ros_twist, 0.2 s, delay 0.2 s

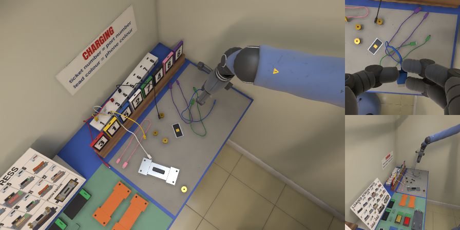R 218 -974 1085, 15 -15 -98, -72 -70 0, 6, tips 0 -17 158, 15 8 161, -15 15 160. Base. Camera 427 -610 1880, -8 -35 -94, -98 19 1

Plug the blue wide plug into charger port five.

twist: {linear: {x: -0.003, y: 0.009, z: 0.004}, angular: {x: 0.00, y: 0.00, z: 0.00}}
gripper: {position: 0.000}
thumb: {thumb_x: 0.000, thumb_y: 0.000, thumb_z: 0.000}
index: {index_x: 0.000, index_y: 0.000, index_z: 0.000}
middle: {middle_x: 0.000, middle_y: 0.000, middle_z: 0.000}
cmd_vel: {linear: {x: 0.000, y: 0.000}, angular: {z: 0.00}}
